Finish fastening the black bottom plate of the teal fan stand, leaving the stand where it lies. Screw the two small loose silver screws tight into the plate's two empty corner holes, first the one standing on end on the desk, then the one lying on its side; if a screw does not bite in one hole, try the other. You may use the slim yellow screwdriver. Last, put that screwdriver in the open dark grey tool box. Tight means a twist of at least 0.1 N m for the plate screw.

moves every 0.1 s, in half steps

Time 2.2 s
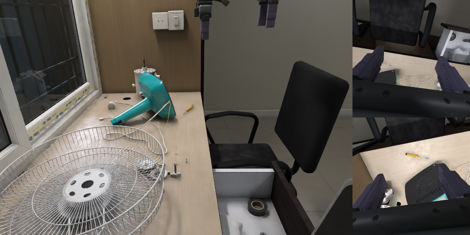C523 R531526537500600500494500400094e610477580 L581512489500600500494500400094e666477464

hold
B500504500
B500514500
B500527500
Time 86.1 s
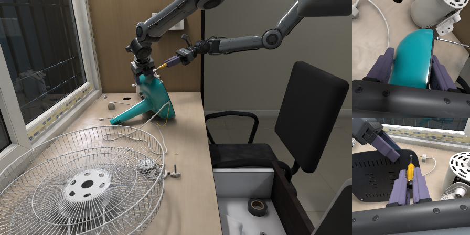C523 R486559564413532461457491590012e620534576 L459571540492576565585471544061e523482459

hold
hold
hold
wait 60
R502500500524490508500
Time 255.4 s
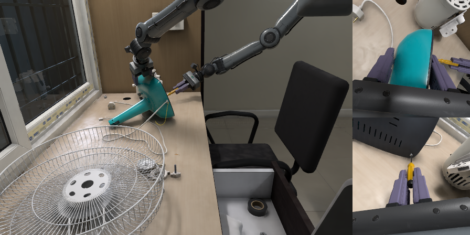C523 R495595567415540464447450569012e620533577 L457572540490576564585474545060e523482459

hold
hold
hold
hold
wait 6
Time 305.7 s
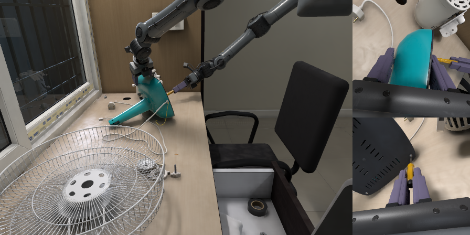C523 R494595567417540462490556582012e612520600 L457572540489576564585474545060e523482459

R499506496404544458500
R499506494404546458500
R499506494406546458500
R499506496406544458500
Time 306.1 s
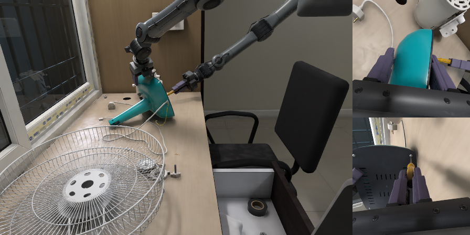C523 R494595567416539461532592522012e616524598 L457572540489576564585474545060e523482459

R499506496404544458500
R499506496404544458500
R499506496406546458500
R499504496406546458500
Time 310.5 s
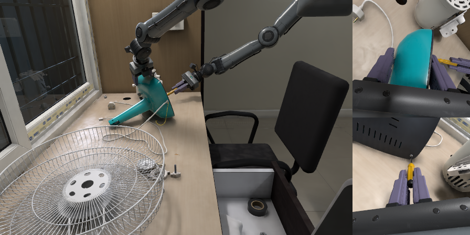C523 R494595567416540464447450568012e618532577 L457572540489576564585474546060e523483459

R508502501526490508500
R515500504545480519500
R517498507567470526500
R513500506580462532500
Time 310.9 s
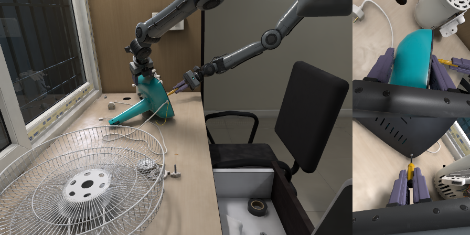C523 R495595567415540466448424539012e622535578 L457572540489576564585474545060e523483458

R508502501589458537500
R506502501593458538500
R506502501593458538500
R505502503593456538500
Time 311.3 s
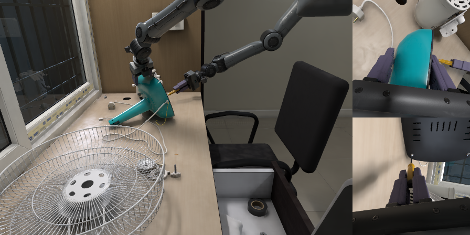C523 R496595567414539466474411464012e624535584 L457572540489576564585474545060e523483459

R505504503593456538500
R504504501591458538500
R506502501591458538500
R507502503593458538500
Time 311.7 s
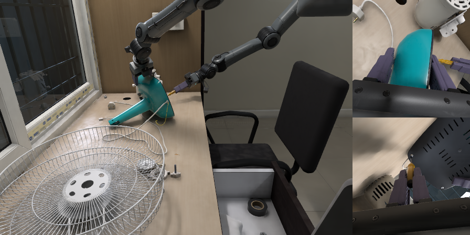C523 R496595567414537464518456412012e623533591 L457572540489576564585474545060e523483459

R505502503593456538500
R504502501593456538500e487478530
R504502501593458538500
R506502501591458538500
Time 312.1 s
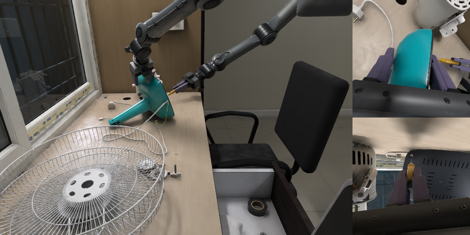C523 R495595568415537463550532419012e620529598 L457572540489576564585474545060e523483459

R506502501591458538500
R504500501593458538500
R504500499593458538500
R504500499591458538500
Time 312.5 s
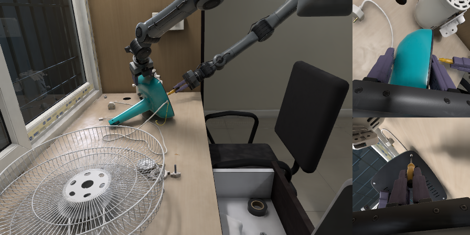C523 R495594568416539462548586481012e617524602 L457572540489576564585474545060e523483459

R506502499591458538500
R506502501593458538500
R506502499593458538500
R506500499591456538500e474470502
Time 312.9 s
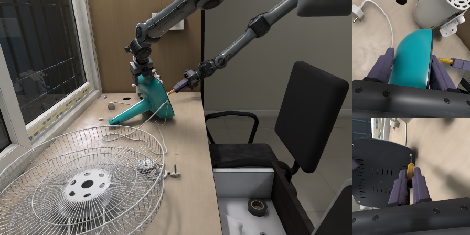C523 R495594568416540462515582555012e613519604 L457572540489576564585474545060e523483459

R506502499591456538500
R504502501593458538500
R506504499593458538500e490488498
R506502499591458538500e498498500
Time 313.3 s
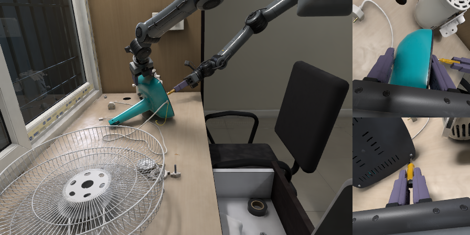C523 R495594567416541463471524593012e609514603 L457572540489576564585474545060e523483459

R508504499585460537500e502500500
R506502499554474522500
R506502501519492507500
hold
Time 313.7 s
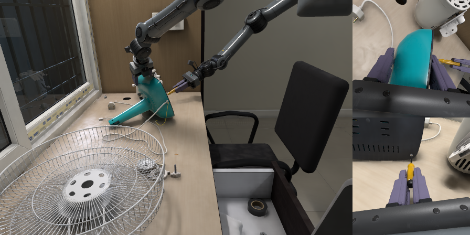C523 R495594567416541464453479586012e608514603 L457572540489576564585474545060e523483459

R506504501
hold
hold
hold
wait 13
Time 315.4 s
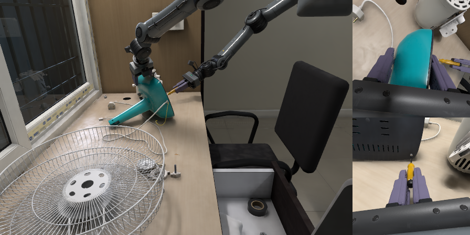C523 R496594567416541464453479586012e609514603 L457572540489576564585474545060e523483459

R502502500
R500504498
R500504498
R502504500
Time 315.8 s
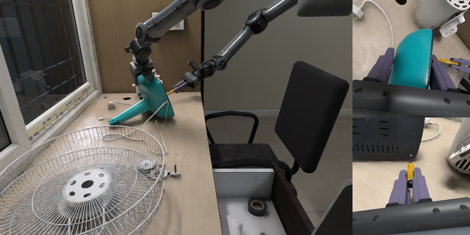C523 R495595567416541464453479586012e608514601 L457572540489576564585474545060e523483459

R502504498
R502504498
R500504498
R500504498
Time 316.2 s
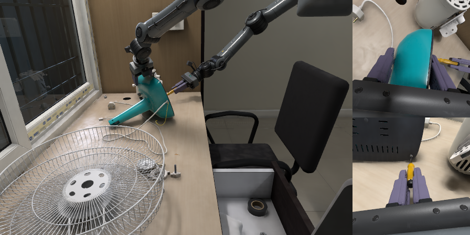C523 R494595567416541464453479586012e608515600 L457572540489576564585474545060e523483459

R500504498
hold
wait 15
R499504496
R497506496493504497500
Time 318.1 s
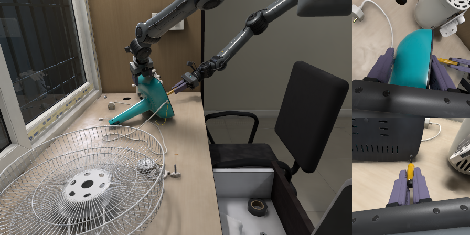C523 R494595567416541464453479586012e608515599 L457572540489576564585474545060e523483459

R497506496461518482500
R497504496426536465500
R497504496409544460500
R497506496407544460500
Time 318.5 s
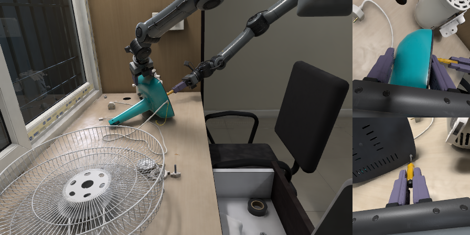C523 R494595567417541463474530592012e611518600 L457572540489576564585474545060e523482459

R497506496407544460500
R497506496404546458500
R497506496404546458500
R497506496406546458500
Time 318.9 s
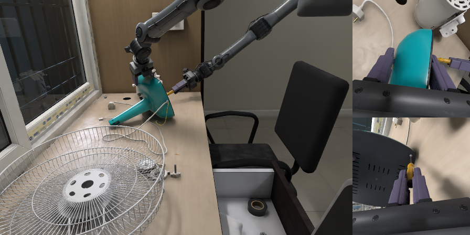C523 R494595567417539461517585549012e614523598 L457572540489576564585474546060e523482459

R497506496406546458500
R497506496406546458500
R497506496406546458500
R497506496404546458500
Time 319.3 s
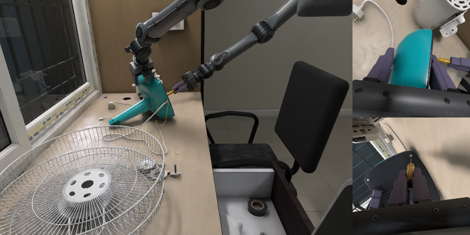C523 R494595567416538461550583474012e617527595 L457572540489576564585474546060e523482459

R499506496404546458500
R499506494406544458500
R499506496406544458500
R499506494406546458500
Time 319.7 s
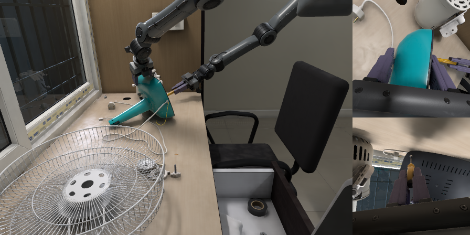C523 R494596567415537462548524416012e618529590 L457572540489576564585474546060e523483459

R499506494406546458500
R499506494404544458500
R499504496404544458500
R499504494406544458500
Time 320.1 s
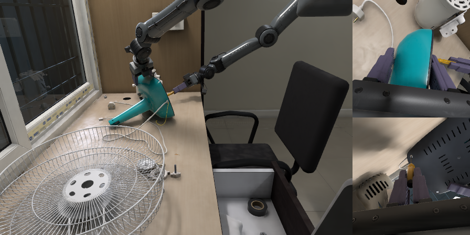C523 R494596567415537463514449415012e618531585 L457572540489576564585474546060e523483459

R499504494406546458500
R497504496404546458500
R497504496404544458500
R497504496406544458500
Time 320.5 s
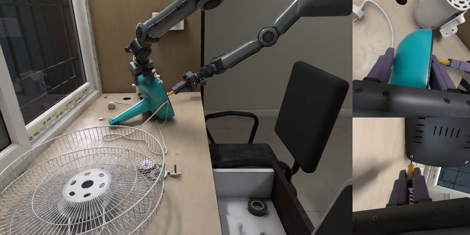C523 R494596566415538464471409472012e617531580 L457572540489576564585474546060e523483459

R497504496406546458500e495498483
R497504496406548458500e497498494
R504502499500500500500e500500500 L504502499500500500500
hold
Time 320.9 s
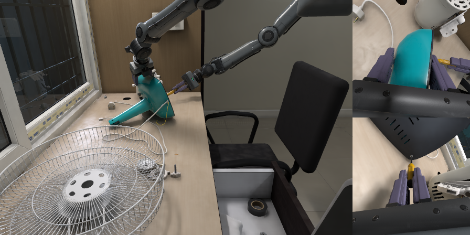C523 R494595566415539464453414518012e617531578 L457572540489576564585474546060e523482458

hold
hold
hold
hold
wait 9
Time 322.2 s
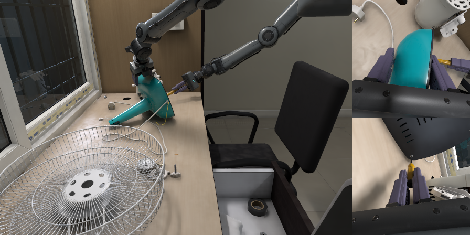C523 R494595566415539464455411511012e617531577 L457572540489576564585474546060e523482458

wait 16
R502500500502498500500
R504500499511494504500
R506498501524488508500
R509498503543480518500
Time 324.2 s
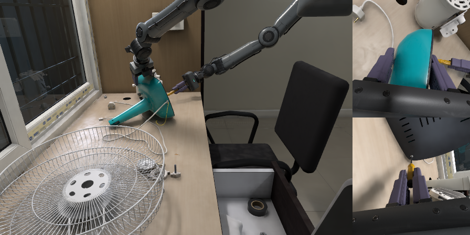C523 R494595566415539464458409501012e618532578 L457572540489576564585474546060e523482458

R509498503561472525500
R505498503576466531500
R502498502586460535500
R500498502589458539500
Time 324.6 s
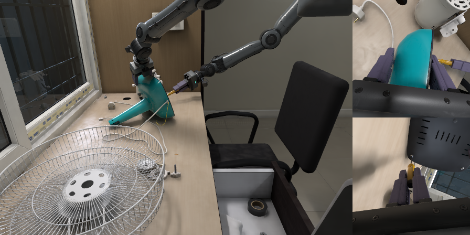C523 R495595567415539464487419443012e621534582 L457572540489576564585474546060e523482458

R502500500589458539500
R502500500591458538500 L506506501501500496500
R502500500591458538500 L510510502501502494500
R502500500591458538500 L515514504
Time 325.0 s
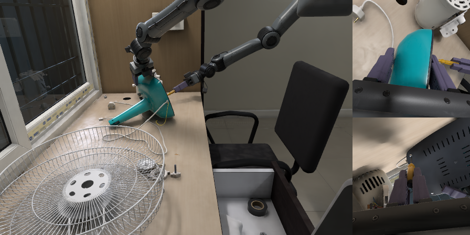C523 R495595567415538463530477407012e621533588 L457572540489576564585474546060e523482458

R502502500591460538500 L517518505503504491500
R504502501591460537500 L517520505
R506502501591458537500 L519520503
R506502501591458538500
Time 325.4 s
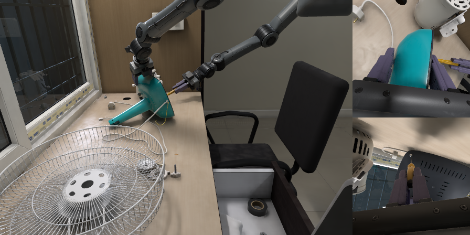C523 R495595567416539463553550431012e621531594 L457572540489576564585474545060e523482458

R506502501591458538500
R506502501591458537500
R506502501591460536500
R506502501591460538500
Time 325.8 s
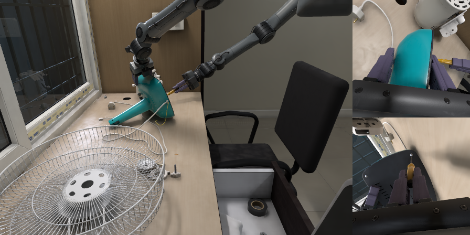C523 R495595567416539463542591500012e619527599 L457572540489576564585474545060e524483458

R506502501591458538500
R506502501591458538500
R506502501591458536500
R506502501591458536500
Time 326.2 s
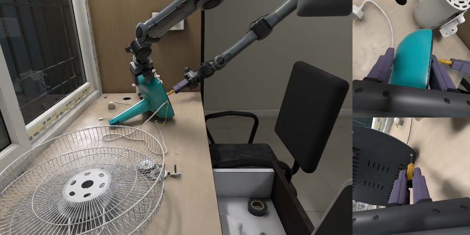C523 R495595567416540464504572569012e616523602 L457572540489576564585474545060e523483458

R504502501591458538500
R506502501591458538500
R506502501591458538500
R507502503591458538500
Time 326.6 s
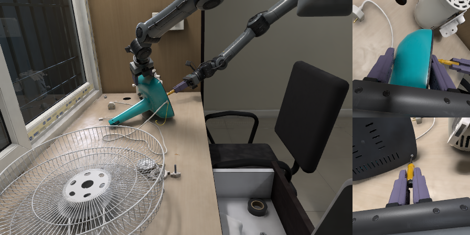C523 R495595567416540464463507593012e611518602 L457572540489576564585474545060e524483458

R504502501584462535500
R504502501552478520500
R506502501517492505500
hold
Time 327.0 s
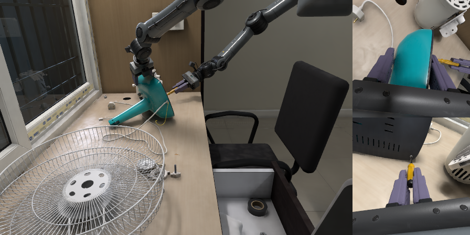C523 R495594567415539464450463578012e609515601 L457572540489576564585474545060e524483458

hold
hold
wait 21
R504504501
R502506502
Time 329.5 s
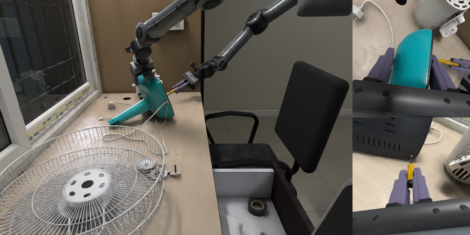C523 R495595567415540464450464578012e609515601 L457572540489576564585474545060e524483458

hold
R502504500
R500504500
R500504500
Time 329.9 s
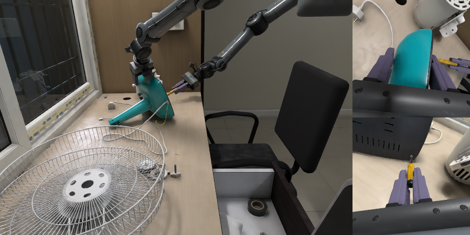C523 R494595567415540464450464578012e609516599 L457572540489576564585474545060e523483458

R500506498
hold
hold
hold
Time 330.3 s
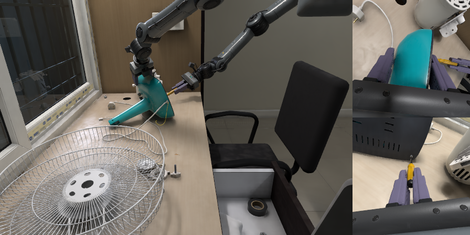C523 R494595567415539464450464578012e609517598 L457572540489576564585474545060e524482458

hold
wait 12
R497504496495504497500
R497504496463518483500
R497504496428534469500
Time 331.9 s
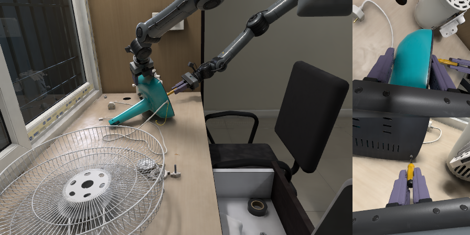C523 R494595567415539464453476585012e609517598 L457572540489576564585474546060e523482458

R497504496413540463500
R497504496411542461500
R497504496411542461500
R497504496411542461500
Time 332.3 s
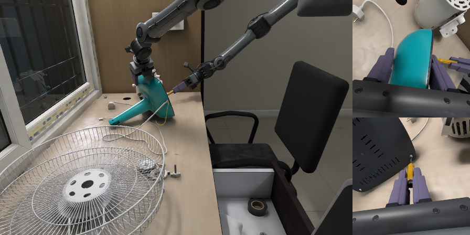C523 R494595567416539463483546587012e613521599 L457572540489576564585474546060e523482458

R497504496411542461500
R498504498411544459500
R498506498411544459500
R498506498411544461500
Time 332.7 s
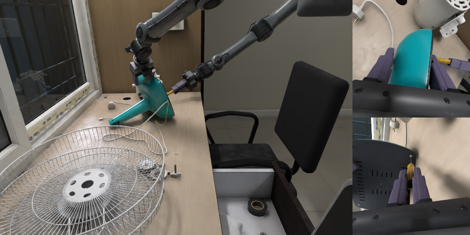C523 R494595567416539463525589538012e616525598 L457572540489576564585474546060e523482458

R498506498411544461500
R498506498411544461500
R498506498411542461500
R498506498411542461500
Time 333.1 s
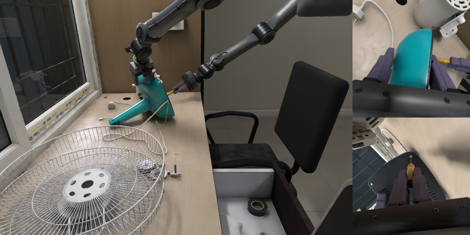C523 R494596567416538462551579465012e617528593 L457572540489576564585474546060e523482458

R499506496411544459500
R499506496411544459500
R499506496411542461500
R499506496411542461500
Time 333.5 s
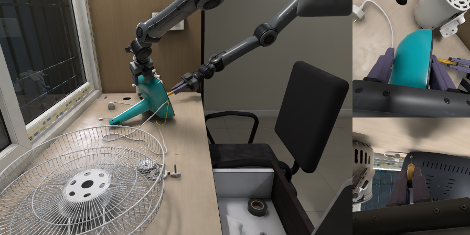C523 R494596567415538463547520414012e618530589 L457572540489576564585474546060e523482458

R499504496411542459500
R499504496411542459500
R499504496411544461500
R499504496411544461500
